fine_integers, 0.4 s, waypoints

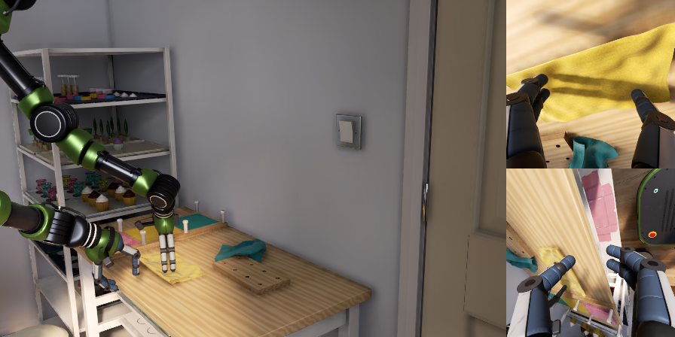R 309 -151 851, 42 13 -90, -89 23 -39, 45, tips 0 -32 146, 12 31 146, -12 31 146. L 498 -18 810, 0 0 -100, 39 92 0, 122, tips 0 70 145, 12 -69 147, -12 -69 147. Base. Camera -134 -1303 1383, 59 78 -21, 80 -60 -3
30873,-15098,85059,-17138,21011,-2399,4525,0,-3155,14569,1151,3070,14641,-1152,3089,14640,49762,-1813,80979,6173,30798,18,12199,0,7038,14529,1151,-6868,14655,-1151,-6875,14663,0,0,0

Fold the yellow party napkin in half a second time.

30858,-15029,83662,-17143,21011,-2398,4504,0,-3215,14556,1151,3092,14641,-1151,3041,14602,49732,-1775,79633,6169,30805,25,12230,0,6944,14564,1152,-6924,14621,-1151,-6912,14651,-4,-2,1
